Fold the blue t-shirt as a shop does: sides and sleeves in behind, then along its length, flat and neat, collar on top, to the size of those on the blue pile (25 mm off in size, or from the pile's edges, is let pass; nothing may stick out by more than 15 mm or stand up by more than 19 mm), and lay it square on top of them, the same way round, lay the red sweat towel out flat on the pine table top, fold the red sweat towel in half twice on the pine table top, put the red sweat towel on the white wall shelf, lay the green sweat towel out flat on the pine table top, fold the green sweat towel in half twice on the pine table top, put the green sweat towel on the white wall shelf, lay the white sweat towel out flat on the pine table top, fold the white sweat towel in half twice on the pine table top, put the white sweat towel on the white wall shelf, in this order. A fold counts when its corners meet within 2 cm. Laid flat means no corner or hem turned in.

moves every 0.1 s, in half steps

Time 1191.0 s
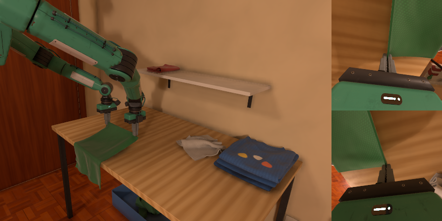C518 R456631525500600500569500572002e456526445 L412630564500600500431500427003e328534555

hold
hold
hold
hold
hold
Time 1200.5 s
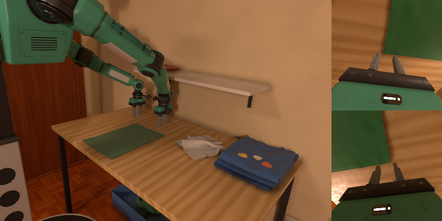C518 R492632564496600496567505574036e479528486 L451631604497600496433495426036e373534582

R499506497e490512509 L499508497e513506495
R499522497e490528509 L499524497e513522495
R497538497e487542510 L498536499e512538492
R499544497e484548511 L498544499e514544489
R499540497e485544509 L499540497e513542490
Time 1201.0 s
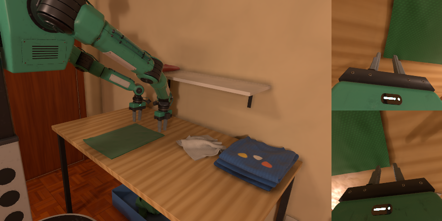C518 R493641564496600496567505574036e478535487 L452640604497600496433495426036e374541581

R497532497e495540507 L497530497e508538497
Re501524503 L496512498e504524502
Le507508499
R499496497
hold
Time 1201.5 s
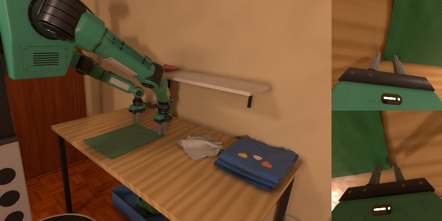C518 R492645564496600497567505574036e480540486 L452643604497600496433495426036e373546582

hold
L499500497
R499500497 L499502497
R499504497 L498504499
R499506497 L498506499
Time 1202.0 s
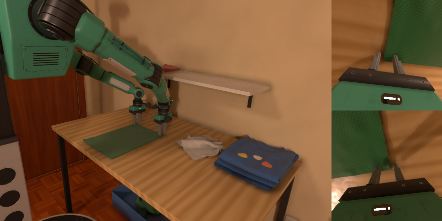C518 R493646564496600497567505574036e478541487 L452645604497600496433495426036e374546581

R499506497 L499506497
R499504497498500499500 L498506499499500502500
R499504497 L498504499
R499502497 L498502499
hold
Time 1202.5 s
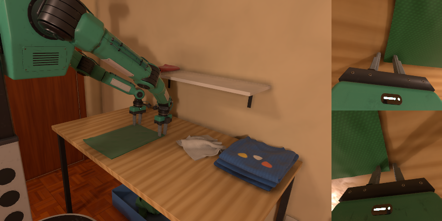C518 R493647564497600496567506574036e475542489 L452646604496600495433494426036e376547579

hold
R497498497500500500492 L498502499503500499492
hold
R499498497500500500492 L496502498500500500492
L496502498500500500500
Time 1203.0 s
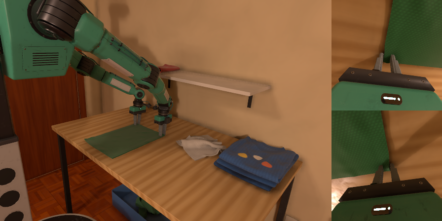C518 R493647564496600495567506574021e475542489 L452646604496600496433494426021e376547579

R498498499500500500492 L496502498501500498492
hold
R497498497503500499494 L496502498500500500494
hold
R499500497500500500497 L498504499502500501497
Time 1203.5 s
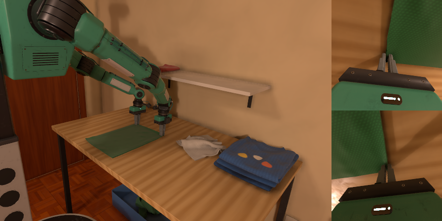C518 R493647564497600496567505574003e476542488 L452646604496600496433494426004e376547579

hold
L496504498500500500497
hold
R499500497500500500497
hold
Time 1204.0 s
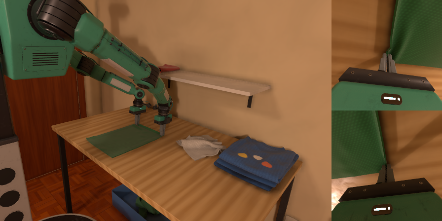C518 R493647564496600496567506574003e475542489 L452646604496600495433494426003e376547579

hold
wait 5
R499494497 L496498498503500499500
R498486495501500498500 L495490496
R496476494 L492480494
R493466491503500499500 L489468491503500499500
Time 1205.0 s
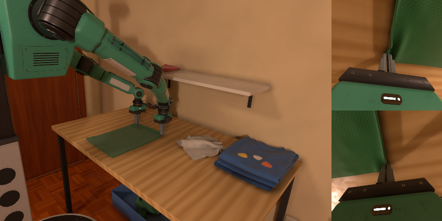C518 R493645564497600496567505574003e479541487 L451644604496600497433495426003e373546582

R490460489503500497500 L489462486
R489458486503500497500 L485460485503500497500
R482456481503500497500e542470475 L478456480503500497500
R477452477503500497500 L473454473504500495500
R472448470503500497500 L471450468504502495500
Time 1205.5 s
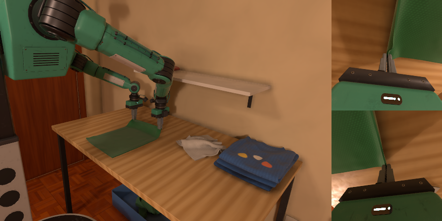C518 R489634560500600499567500574003e492533478 L447633599499600500433500426003e360543591

R468446464506500496500 L466448463504502495500
R466446463506500496500 L466448463503500497500e458478527
R466448463503502497500 L466450463503500497500
R469446467503502497500 L471452468503500497500
R469446467503500497500 L472452470502500496500
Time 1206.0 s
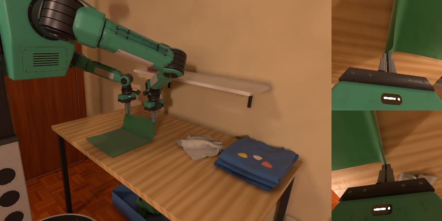C518 R480619550504600504568495573003e502524466 L438619590503600504433505426003e347538599

R468442469503500497500e521464481 L473446471503500497500
R468442469503500497500e519466482 L473446473503500497500
R469442467502500496500 L473448473503502497500
R470450465502500496500 L473454471503502497500
R470460465503500497500 L472464470503500497500
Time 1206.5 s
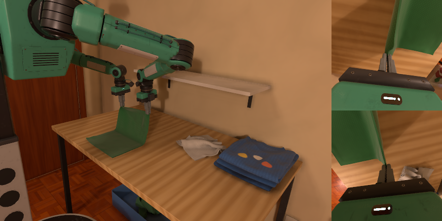C518 R472604542507600507568490573003e508516460 L431605582507599507432510427003e339533603

R467474466503500497500 L470476469503500497500
R465492465504500495500 L471492468504500495500
R464508462505500493500 L469506467504500495500
R465522461507500494500 L467520466506500496500
R465534461507500494500e497520492 L468532464507502494500
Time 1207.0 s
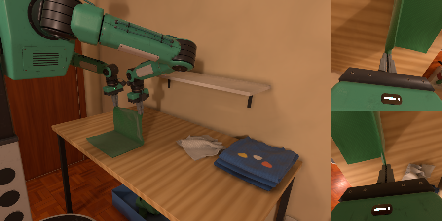C518 R463603532511599512567484572003e509517455 L422605574510599511433515427003e332534603

R463542460505500493500e493528495 L468540464507502494500
R462546462505500493500e490538493 L465542465507500494500
R462546462507502494500e488540493 L467542466507500494500
R466544463507502494500 L467540466505500493500
R470540465506500496500 L471536468505500493500
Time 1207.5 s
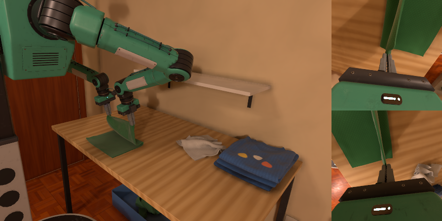C518 R453615522516597517567476570003e507526453 L414616565516597517434523429003e326541599

R471536468504500495500 L472532470506502496500
R472534468504500495500 L473530471506502496500
R473534471504500495500 L473532473504500495500
R473534471507500494500 L474532474504500495500e490516489
R475532472507500494500 L476530474506500496500
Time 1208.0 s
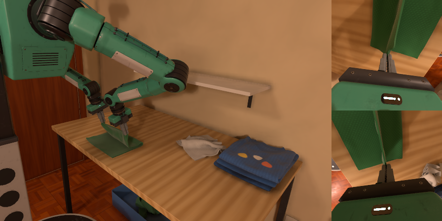C518 R445625514520596521566471569003e503536451 L406625557520596521434529430003e322546595

R475534472504500495500 L476530474506500496500
R478532475504500495500 L477530477504500495500
R482524481 L482524481503500497500
R487518485503500497500 L489516486503500497500
L494508493
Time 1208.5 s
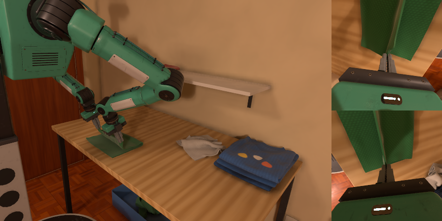C518 R440633508524594524565466568003e499543449 L401633552523594524435533432003e319551592

R498502495 L497502497
Re501494507
hold
R500498500
hold
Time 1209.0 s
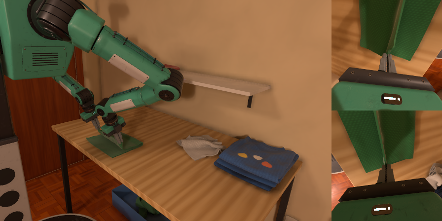C518 R440634508524594525565466568003e499543449 L401633552523594525435534432003e319551592

hold
R501500498
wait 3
R497502497 L497500497
R494504493501500498500 L492504492503500499500
R490506487503500497500 L488506488503502497500
R487510484503500497500 L487508485504502495500
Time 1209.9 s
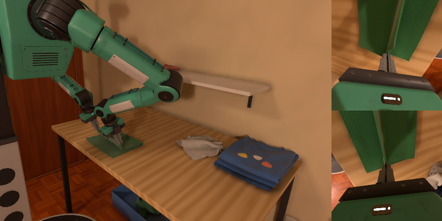C518 R439635507524594526565465568003e498544449 L400634551524594525435535432003e318552591

R486512483503500497500 L486510483
R486512483504500495500 L486510483503498497500
R487510484504500495500 L487510485503500497500
R487510484503500497500 L487510484504500495500
R487510484503500497500 L485510485504500495500
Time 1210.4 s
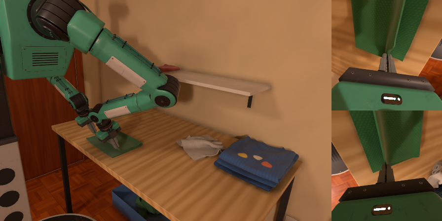C518 R435638503527592528564461566003e496549447 L397637547527592528437539433003e316555588

R487510485504500495500 L486510483505500498500
R485512485504500495500 L485510485506500496500
R487512484504500495500 L487510485504500495500
R489510484507500494500 L485510485504500495500e497508492
R489510486 L487508485506500496500
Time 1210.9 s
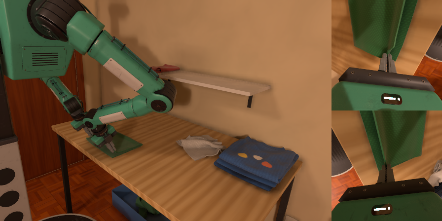C518 R432641499531590532562456565003e492554445 L393640543530590531438544435003e314558585

R490508489504500495500 L490508487506500496500
R493506491 L491506490
R496502494
L498498499501500498500
hold
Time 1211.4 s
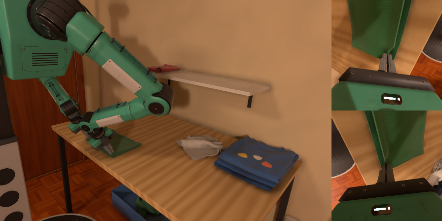C518 R431643497532588534561453564003e491556445 L391642541532589534439547436003e313560584

hold
hold
hold
L498500499
hold
L500500500
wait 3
R502488501500500500500e508490508 L502488501499500502500
R503476503499500502500 L505474504
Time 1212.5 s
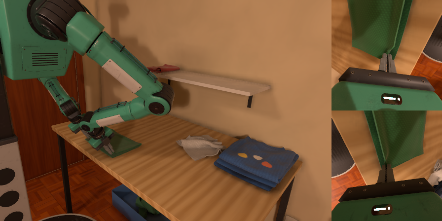C518 R431642497532589534561453564003e491555445 L391641541532589533439546436003e313559584

R508462508497500503500 L508462508497500503500
R510452511494500504500 L510454511495500507500
R514448513493500506500 L515450515495500507500
R515448515495500507500e525462507 L519450517496500505500
R515450515495500507500e526460509 L519452517495500507500
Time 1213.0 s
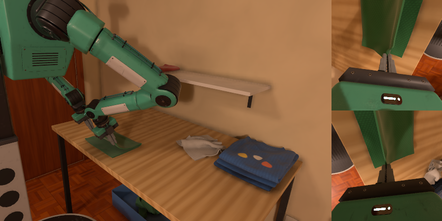C518 R434630501528592529563460566003e497547446 L395629545528591529437540434003e314554589

R518446519493500506500 L519450517493500506500
R520444520493500506500 L522450520493500506500e519468526
R522442520493502506500 L523448523495500507500
R525442524493502506500 L526446525492500508500
R526444525493500506500 L528448525492500508500
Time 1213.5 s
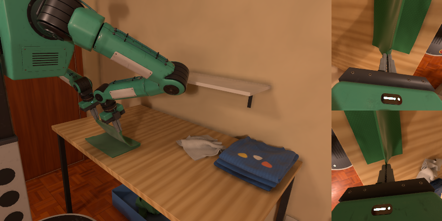C518 R440615507523595523566468568003e504535448 L401615551522595523434532432003e319546595

R529446528492500508500 L531452529492498508500
R531452529492500508500 L531458529492498508500
R531462529493500506500e517456505 L532468531493500506500
R534472532495500507500e515460506 L535476535495500507500
R540478537495500507500 L541482540495500507500
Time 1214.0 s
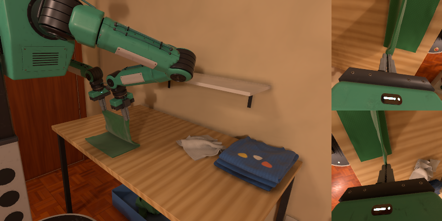C518 R449604515517597517567476570003e509524449 L411605560516597517433523430003e324539600

R545482542493500506500 L546486544493500506500
R543484541493500506500 L544488543494500504500
R536488533495500507500 L534490537496500505500
R521494518 L521496522
R505504502 L507504505
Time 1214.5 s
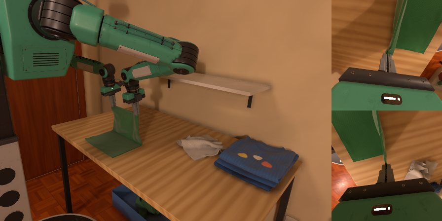C518 R459601525512599512568483571003e510518450 L421603570512599512432517429003e331536602

R492522488502500496500 L491520490503500499500e499504497
R481538479504500495500 L484534482504500495500
R473550471507500494500 L479544478505500493500
R472554468505500493500 L474550474506500496500
R472552468505500493500 L474546474506500496500
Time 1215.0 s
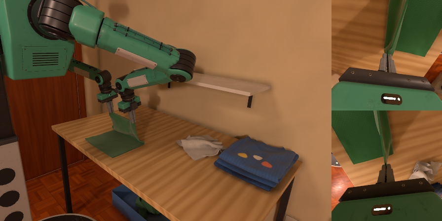C518 R454611520516597516567477570003e508526449 L417613565515598516433522429003e328541599

R474548469504500495500e488532497 L478542475507500494500
R473546471506500496500 L476542474507500494500
R475544472507500494500 L476540474507500494500
R475544472505500493500 L476538474505500493500
R475544472505500493500 L474538474505500493500
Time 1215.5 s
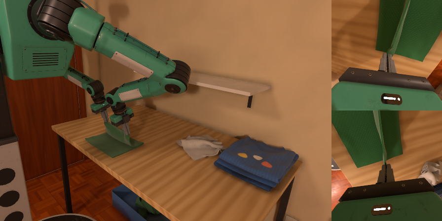C518 R448624512521596521566471569003e504536447 L411624559520595521434530431003e324548595

R475540472507500494500 L474536474506500496500
R475536472507500494500 L476534474507500494500
R475532472507500494500 L476530474507500494500
R475528472505500493500e484526497 L475526476506500496500
R477524473505500493500 L477520477506500496500
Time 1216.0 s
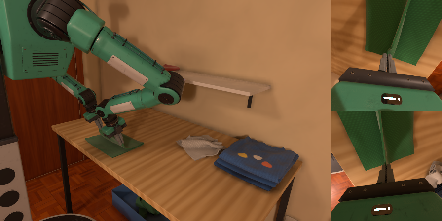C518 R441634505525593526564463567003e499545445 L405634552525593526436536432003e320554590

R476522474504500495500 L477518477504500495500e491512490
R476520474504500495500 L476518474504500495500e491512490
R480516476504500495500 L477516477506500496500
R480514476504500495500 L479514478506500496500
R481514479504500495500 L481514479504500495500
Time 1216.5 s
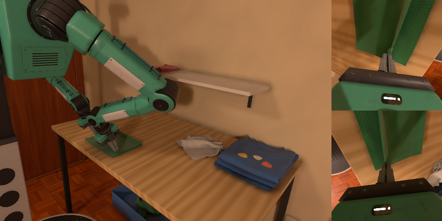C518 R435640499529591530563458566003e495552443 L399639546528591530437541434003e317558586

R483512479506500496500 L484512482505500493500
R486510483507500494500 L485510485507500494500
R489508486504500495500 L488506488
R491506490502500496500 L491506492503500497500
R496502494501500498500 L495502496
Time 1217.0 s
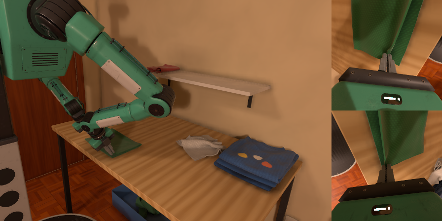C518 R431642495532589533561454564003e491556441 L396641543532589534439546436003e314560583

hold
hold
hold
R500500500 L496500498
R502500501 L493502495
R502500501 L492502494
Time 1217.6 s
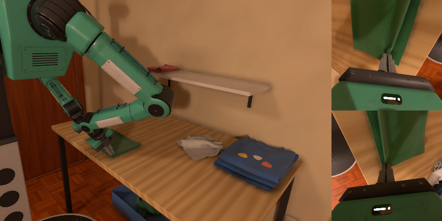C518 R431643495532588533561453564003e491556441 L395642542532588534439547436003e314561583

L493500495
R501500498
hold
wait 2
R499498497501500498526 L498498499500500500527
R498496499 L498496499
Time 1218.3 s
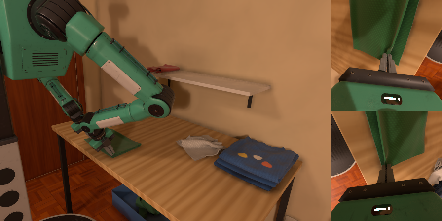C518 R432643495533588534561453564005e491556441 L394642542532589534439547436010e314561583

R498492499 L498492499
R500490500 L497490497
R501488498499500502500e508488506 L498486495499500502500
R498482499497500503500 L496482494498500504500
R498476499496500505500 L495476496496500505500
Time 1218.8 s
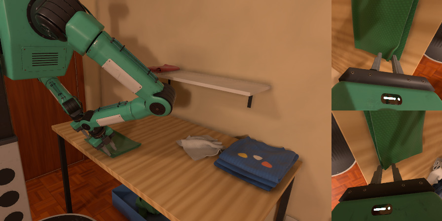C518 R432640495532589533561454564029e492555442 L394639541531589533439545435030e313560583

R500472500495500507500 L495472496493500506500
R501470503492500508500 L496470494492500508500
R503472503492500509500 L496472494492500508500
R504482502 L497484497496500505500
R500494500497500501500
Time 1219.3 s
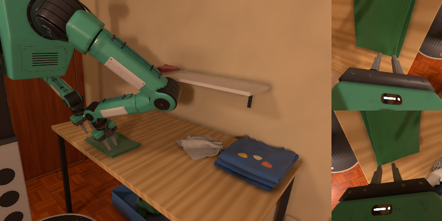C518 R432634496526593527564462567029e496550441 L393633540526593527436538433030e313557586

hold
hold
R499500497 L499502497497506503494
L497506497495510507500e510488513
L495510498493516510500
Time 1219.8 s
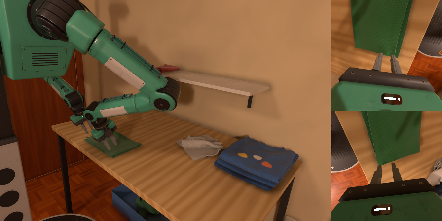C518 R432634496526593527564463567029e496550442 L393633540524594525433535435024e314556587

L492512494490520513500
L492514494489522515500
L492514494488522517500
L493512495487524516500
L493512495487522514500
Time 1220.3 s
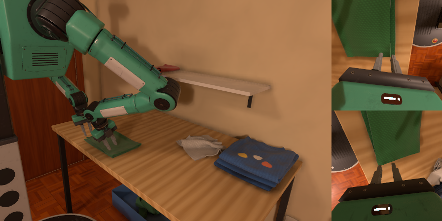C518 R432634496526593527564463567029e496550442 L391637539515598511417518448024e318552591

L495512496491518511500
L498512495494512508500
L497512497498506505500
L497512497498502504500
L496510498
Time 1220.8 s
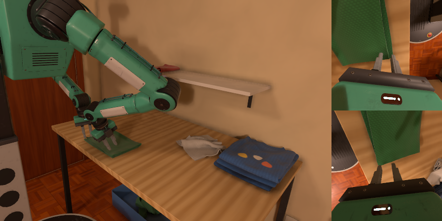C518 R432634496526593527564463567029e496550442 L390641538508600504411509456024e321551592

L498510499499500502500
L498512499499500502500
L501510498499500502500
L501508498499500502500
L500506500
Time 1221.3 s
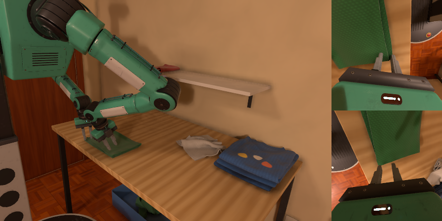C518 R432634496526593527564463567029e496550442 L390644538506600503411507456024e322552591

L498502499
hold
hold
L504498502500500500492
L507498503
L506498501500500500496
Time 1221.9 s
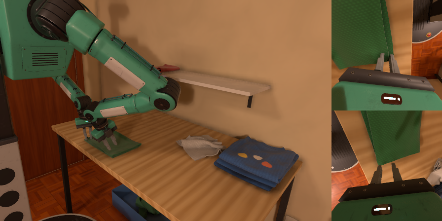C518 R432634496526593527564463567029e496550442 L391644539506600503411507456016e322552591

L503500499
hold
hold
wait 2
L504498502500500500495
L507498503
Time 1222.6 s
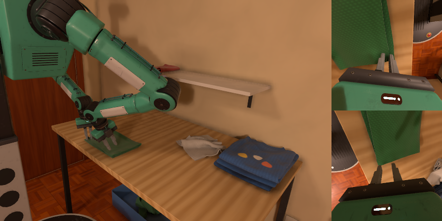C518 R432634496526593527564463567029e496550442 L392644539506600503411507456006e323552591

L505498502500500500497
hold
hold
hold
L500494500501500498497
L500486500502500495500
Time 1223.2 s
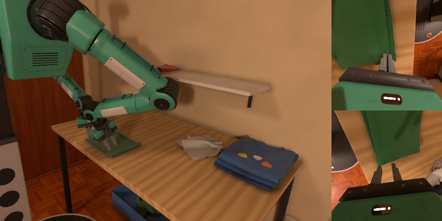C518 R432634496526593527564463567029e496550442 L393644540507600503411507456003e323552591

L502476501506500492500
L502470501507500490500
L502468501505500489500e492486509
L502468501505500489500e492486509
L502464501504500491500
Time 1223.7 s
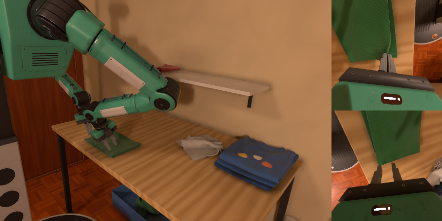C518 R432634496526593527564463567029e496550442 L393636540516598508412517456003e320549593

L502462501503500493500
L502468501505500493500
L500478500506500492500
L497492497504500491500
L493504495503500493500
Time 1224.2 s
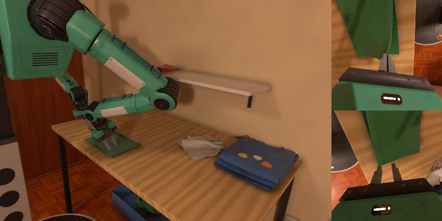C518 R432634496526593527564463567029e496550442 L394630541522597511413525457003e316548594

L490514493503500493500
L488518493504500491500
L488518493505500493500
L492516494504500495500
L492516492502500496500
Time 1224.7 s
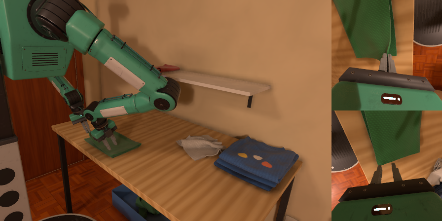C518 R432634496526593527564463567029e496550442 L391634539528595514415531458003e313550591

L493516495502500496500
L493516495
L493516495502500496500
L495516496
L495516496
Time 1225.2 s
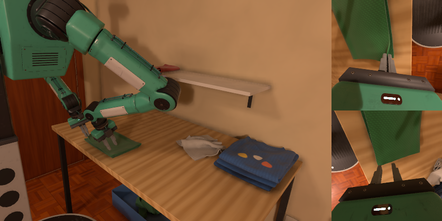C518 R432634496526593527564463567029e496550442 L390639538530594515416534458003e311553589

L497516497
L497514497
L497512497
L497508497
hold
